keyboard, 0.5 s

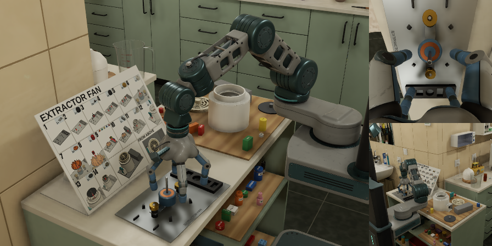R -26 748 1036, 0 100 0, -15 0 99, 116, tips 0 -67 158, 69 0 158, 0 69 158, -69 0 158. Base. Camera 797, -1 47 88, 100 1 0

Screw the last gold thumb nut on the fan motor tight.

> x42 thumb 0 19 0 index -17 0 0 middle 0 -17 0 ring 17 0 0
